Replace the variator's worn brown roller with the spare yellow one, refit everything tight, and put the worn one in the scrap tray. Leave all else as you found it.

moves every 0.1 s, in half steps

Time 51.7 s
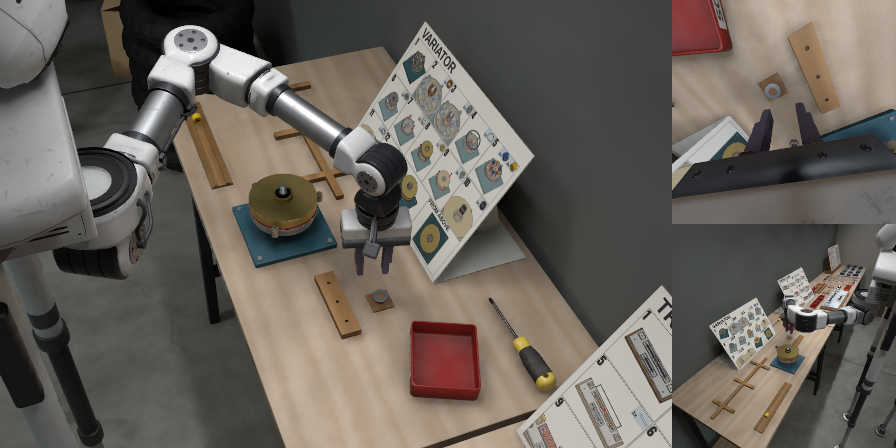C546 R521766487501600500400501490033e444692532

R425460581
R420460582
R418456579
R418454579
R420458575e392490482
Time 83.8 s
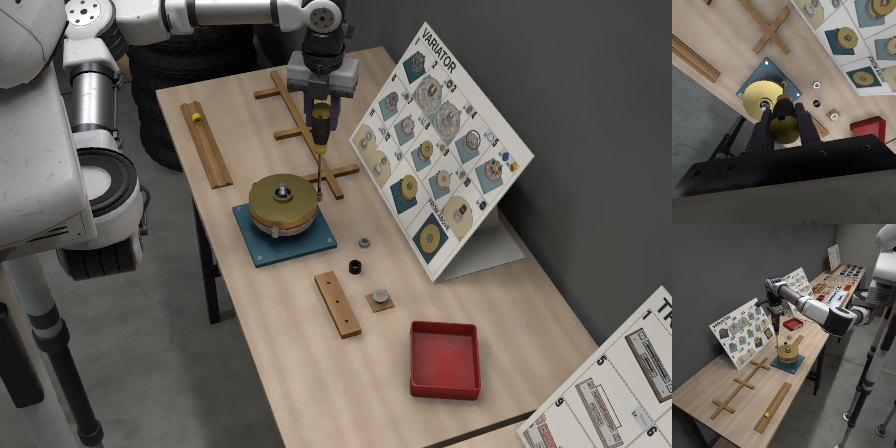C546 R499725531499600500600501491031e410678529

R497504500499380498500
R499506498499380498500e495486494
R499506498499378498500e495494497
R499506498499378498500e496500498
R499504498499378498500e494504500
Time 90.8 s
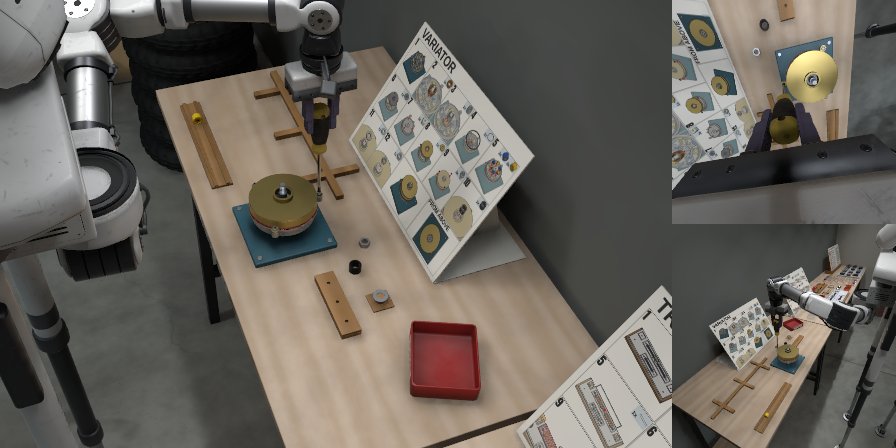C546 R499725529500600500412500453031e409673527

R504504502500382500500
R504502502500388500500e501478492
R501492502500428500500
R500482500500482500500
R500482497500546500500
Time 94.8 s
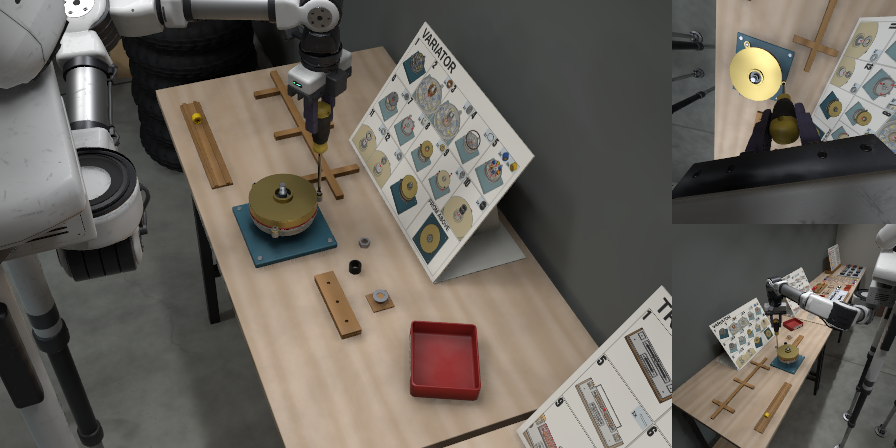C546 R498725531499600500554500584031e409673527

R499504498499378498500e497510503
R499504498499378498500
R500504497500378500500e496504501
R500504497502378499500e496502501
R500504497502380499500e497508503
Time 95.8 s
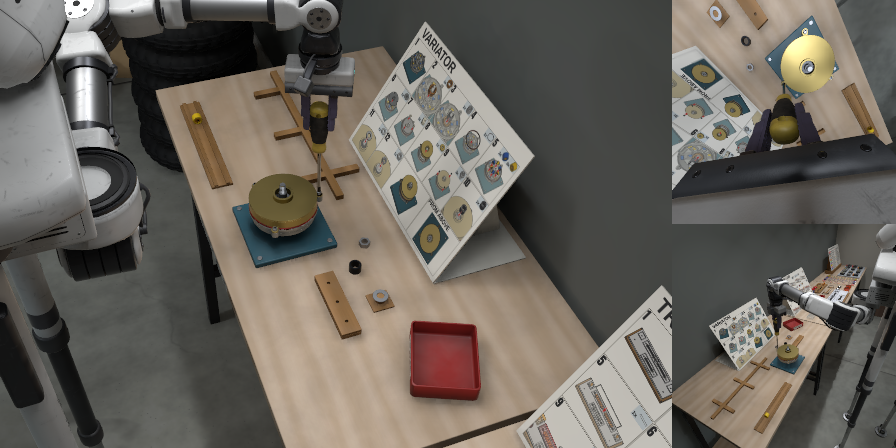C546 R498725530500600499400500495031e408674527

R504504499501380502500e504502502
R503504500503382500500e503500500
R501504502502382499500
R503502503500388500500
R503490503500428500500
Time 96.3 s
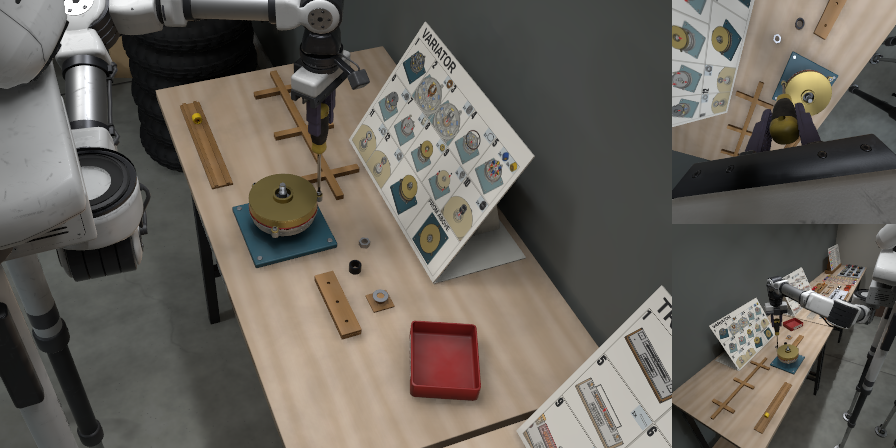C546 R499725529501600500456500410031e409671526

R503480500501480502500e505490496
R500482500501544502500
R499492498500594500500
R497498497500616500500
R496500498500618500500
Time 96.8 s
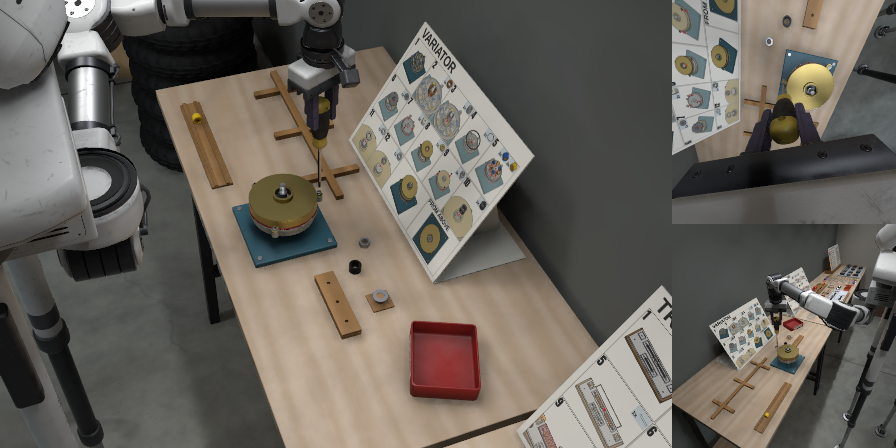C546 R499722529500600501422501437031e409674528

R496500501500618500500e501526510
R496500501500618500500
R496500501500618500500
R497500503500618500500e501514504
R497500503500620500500e497502500
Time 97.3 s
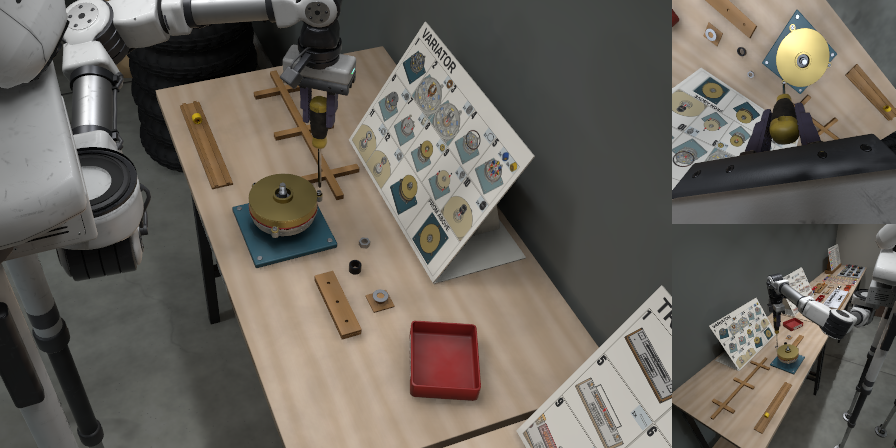C546 R498722530501600500404501529031e409681530

R497500503500620500500e498506501
R500500503500618500500e499496498
R501500504500618500500
R501498504500618500500e500500500
R503500503500620500500e503500500
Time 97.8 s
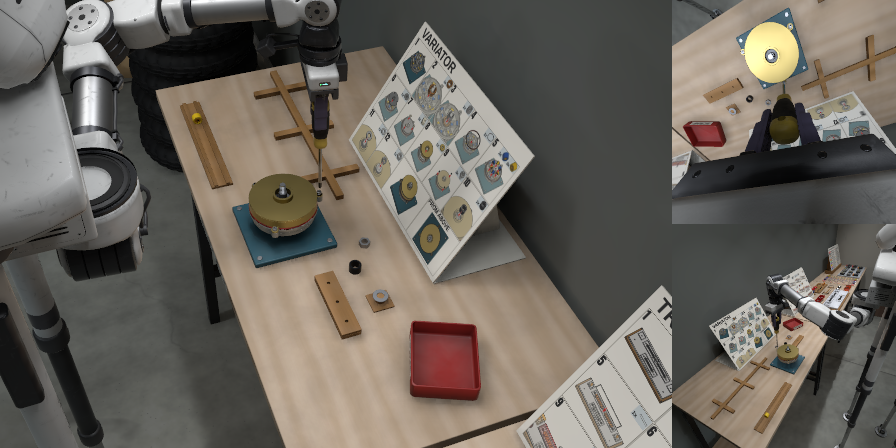C546 R498722531500600499493501600031e409682530

R503500503500620500500e503498500
R504500502500620500500e503498500
R504500502500618500500
R504502502500618500500e503498500
R504502502500618500500e503498500
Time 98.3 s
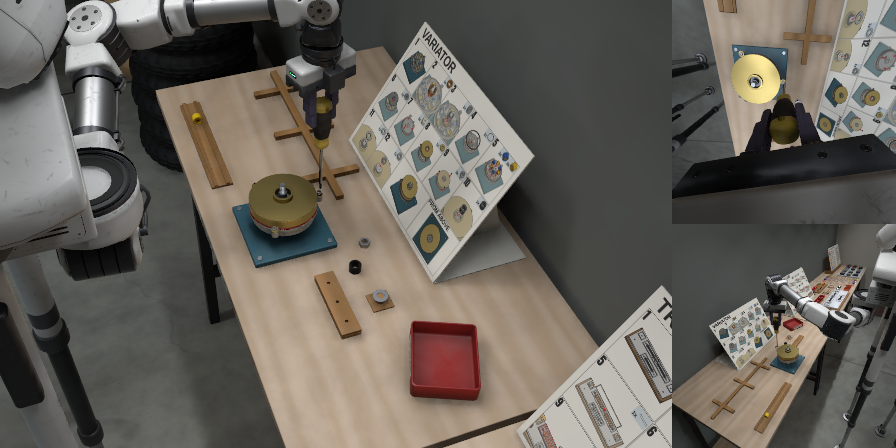C546 R499722531500600500585500552031e410682530

R503500500500620500500e504504502
R503502497500620500500e503500500
R503504497500610500500
R502510499500570500500
R501516502500528500500
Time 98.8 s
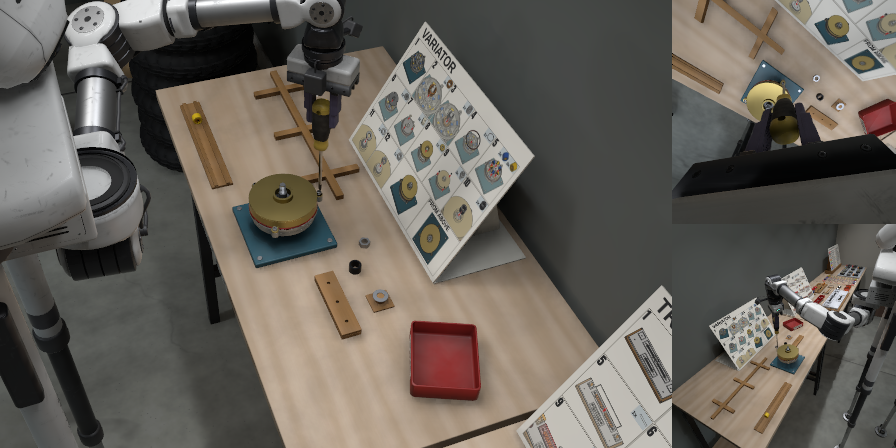C546 R500723531500600500592500461031e411684531

R500512503
hold
R500502500
hold
R500502500500492500500
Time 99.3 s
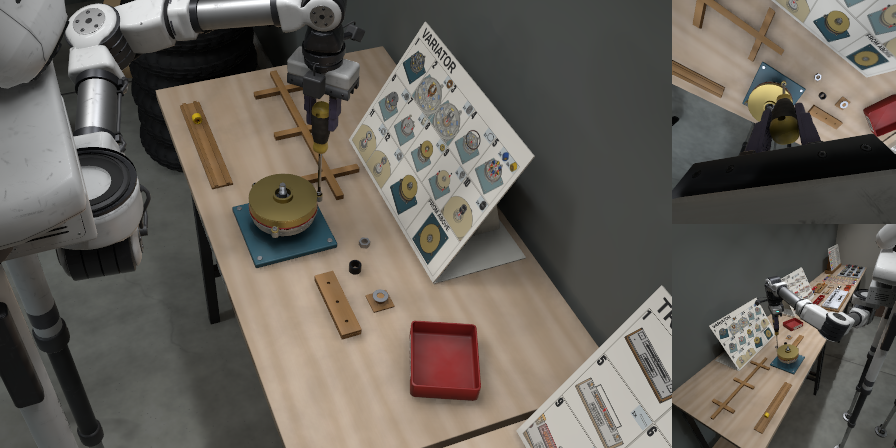C546 R500725531499600500591501459031e411684531

R500502500500450500500
R497502500500406500500e489472491
R497502500500386500500
R497502500500382500500
R497504500500382500500
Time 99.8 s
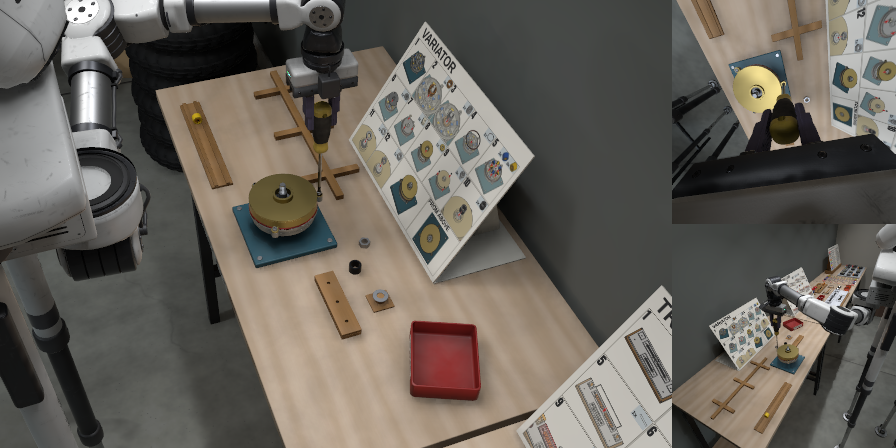C546 R499725532499600500589501545031e410678529

R497504500499382498500
R497504500499380498500e492488494
R499504498500380500500e495494497
R499504496500382500500e497508503
R499504496502382499500
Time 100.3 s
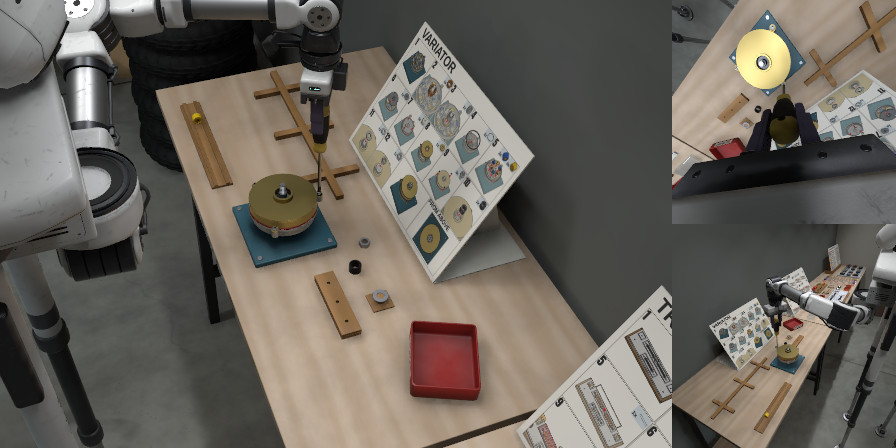C546 R498725531499600500502500600031e409673527

R500504497502380499500e496504501
R500504497500380497500e496504501
R503504497502382499500e498510504
R503504497502382499500e500502500
R503504497502380499500e500508503
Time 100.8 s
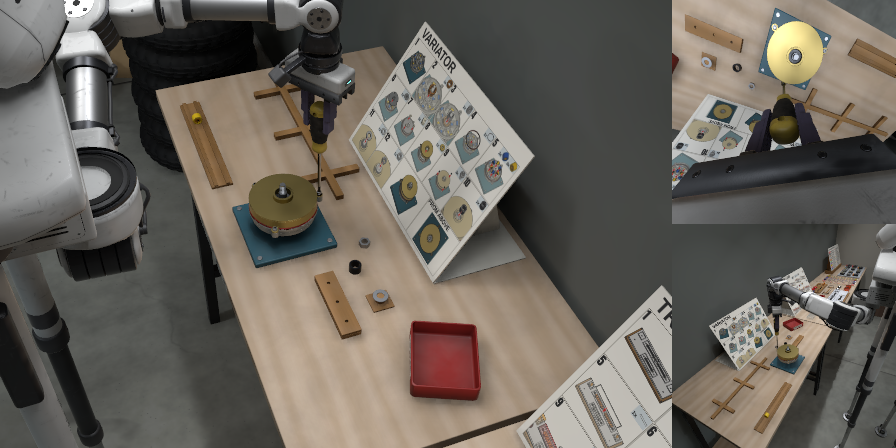C546 R498725530500600500418500557031e408673527

R503504500502380499500e498504501
R503504500502382499500e500500500
R503506500500382500500e500500500
R503504500500380500500e501502502
R503504500500380500500e503500500
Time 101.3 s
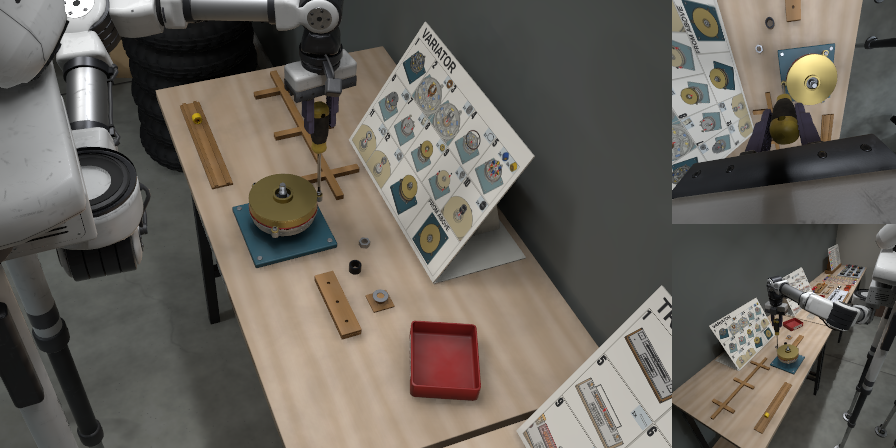C546 R499725529501600500412500453031e409673527

R504504502501382502500
R504502502501390502500e504474489
R503492500501428502500
R503482500500480500500e504502502
R500482500500544500500e502524511
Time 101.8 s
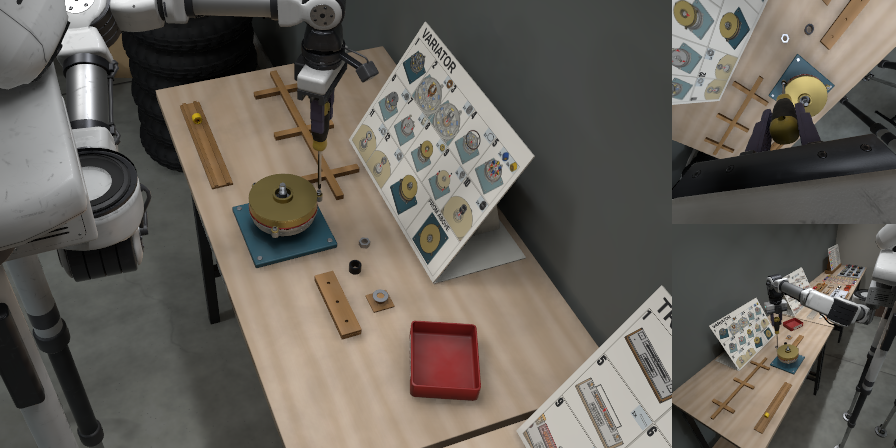C546 R500722529500600500462500407031e409670526

R497492500500592500500e502538517
R497498500500614500500e503540516
R496498498500620500500
R496498501500620500500
R496500501500618500500
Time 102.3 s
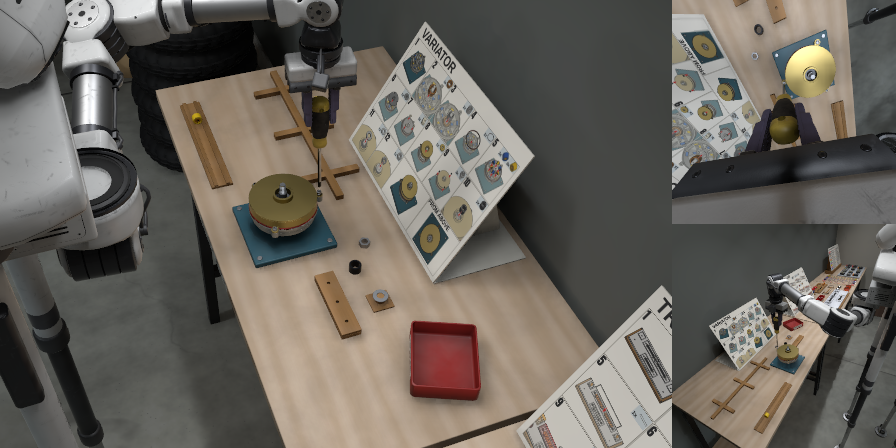C546 R498722529500600500401500487031e410680530

R497500503500618500500e497510503
R497500503500618500500
R497498503500618500500e497490497
R498500504500620500500
R498500504500620500500e497490497
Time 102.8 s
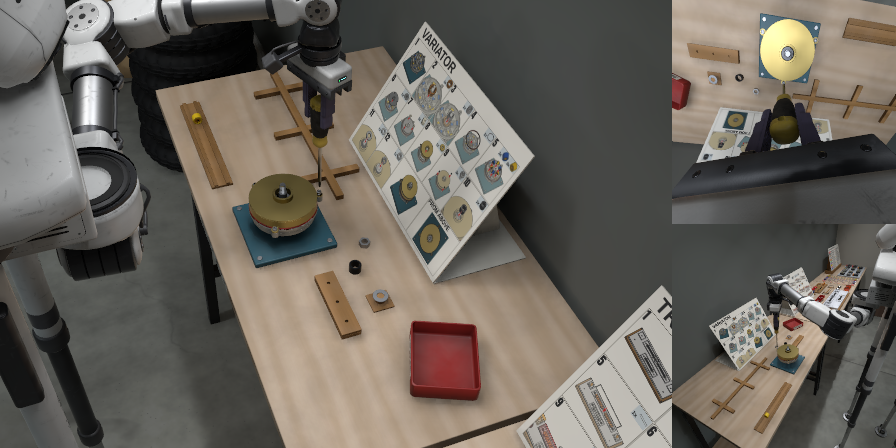C546 R498721530500600500434500575031e410681530

R500502503500618500500e499496498
R500500503502618499500e499496498
R501500502500620500500e502496499
R503500503500620500500
R503498503500618500500e503500500
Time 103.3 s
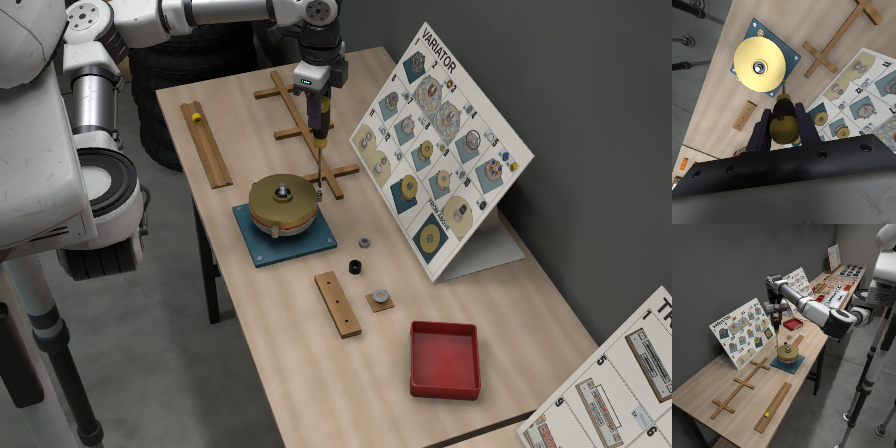C546 R498722531500600500546500589031e410681530

R503500503500618500500e503500500
R503502503500620500500e504504502
R504504502500620500500e503500500
R504502502500618500500
R503500497500618500500e502492499
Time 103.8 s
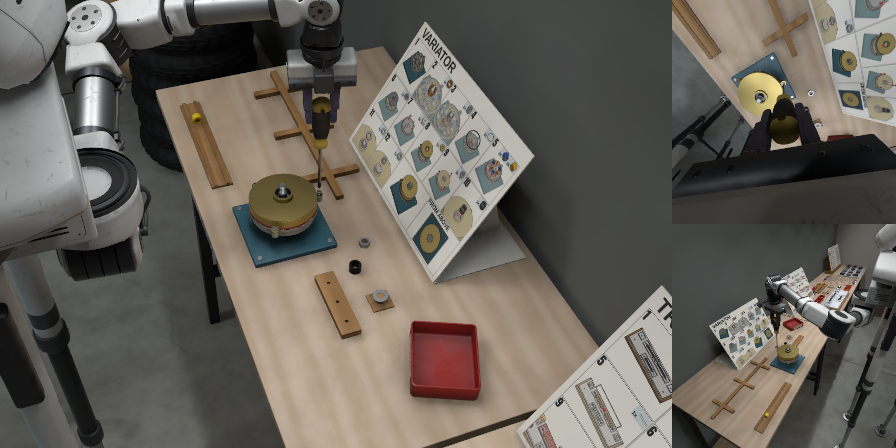C546 R499722532500600500599500512031e410682531

R503502495500612500500
R502510496501572502500
R503518497e500512503
R502514499500504500500e500502500
R500504500e497500500
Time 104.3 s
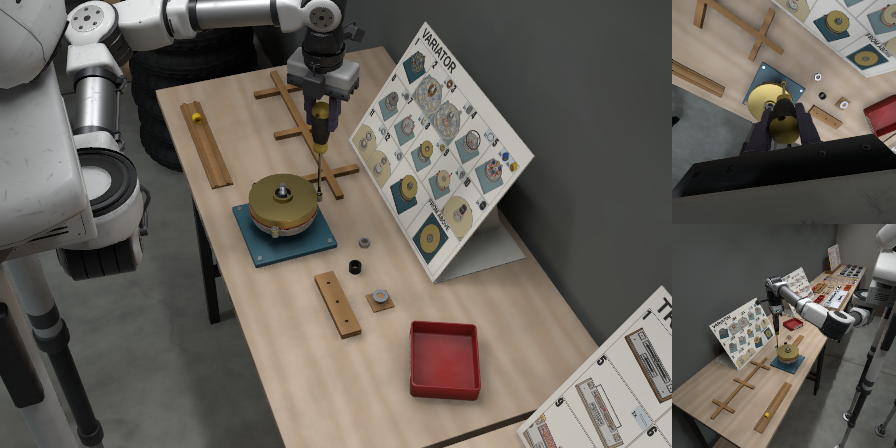C546 R500724531500600501591501459031e411683531

Re500500500
hold
R500504500500492500500
R500504500500452500500
R498504501499406498500
